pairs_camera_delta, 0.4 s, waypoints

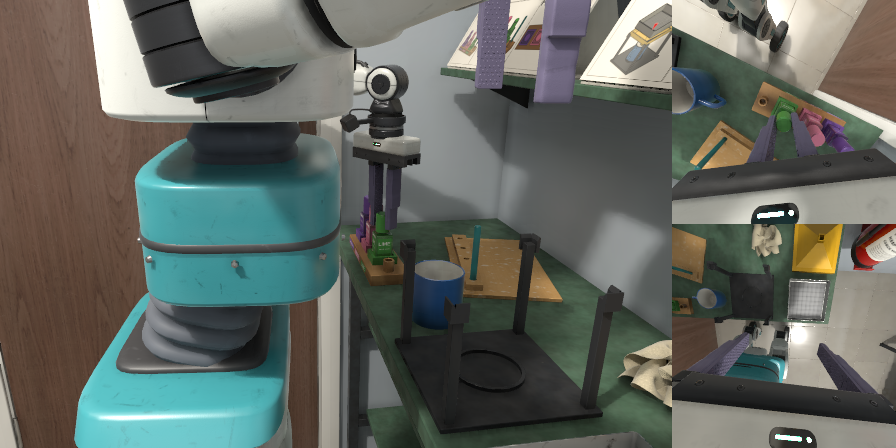R 150 -119 443, -1 95 32, 6 32 -95, 128. L 92 -7 1039, 0 95 32, -68 -24 69, 27. Base. Camera 427, 1 -95 -32

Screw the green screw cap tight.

R: position x=+0 y=+0 z=+0 | L: position x=-1 y=+2 z=+0 rotation rx=-0.2 ry=+20.7 rz=+7.4 grip=-8
